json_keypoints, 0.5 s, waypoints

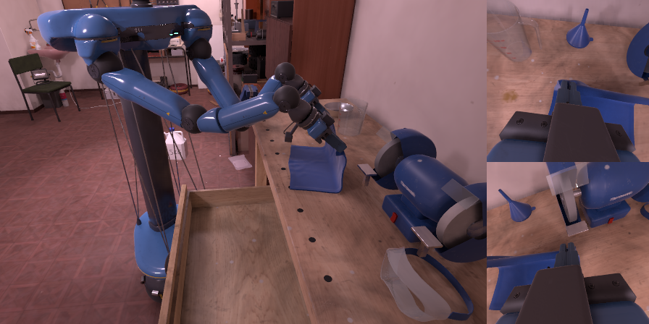R 823 88 321, 62 45 -65, 58 -81 -1, 3. L 668 305 321, 59 41 -69, 57 -82 0, 4. Camera 1094 -683 718, -56 66 -50, 77 64 -2
{"right": {"points": [748.9, 34.5, 399.1, 816.2, 97.5, 321.4, 829.8, 78.4, 321.2]}, "left": {"points": [597.1, 255.3, 404.3, 675.3, 294.6, 321.2, 661.4, 314.5, 321.1]}}

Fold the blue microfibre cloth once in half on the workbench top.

{"right": {"points": [725.1, 15.0, 347.4, 783.8, 68.2, 256.7, 795.3, 51.8, 256.8]}, "left": {"points": [571.1, 240.0, 351.1, 637.5, 273.6, 256.4, 626.1, 290.0, 256.3]}}
